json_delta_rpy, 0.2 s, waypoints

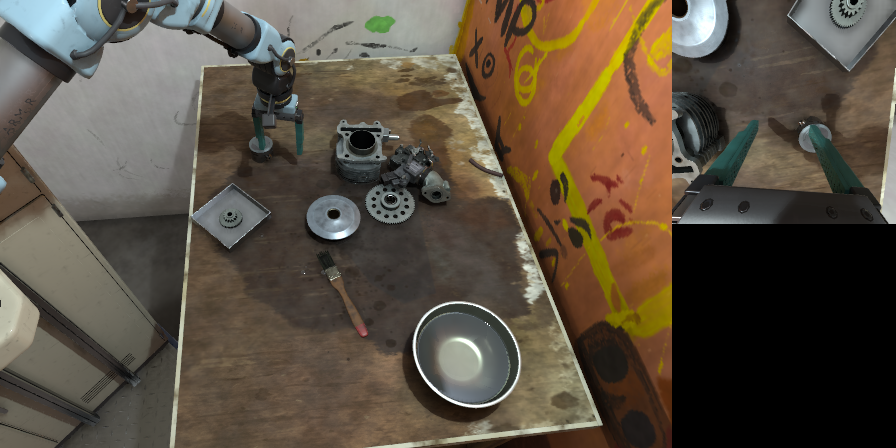R 786 -116 62, 0 0 -100, -50 87 0, 74. Camera 298 -642 822, 44 33 -83, 63 -78 3

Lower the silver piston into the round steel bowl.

{"arm": {"position": {"x": -0.3, "y": 0.0, "z": 0.7}, "rotation": {"roll": 0.0, "pitch": -0.1, "yaw": 0.0}}}
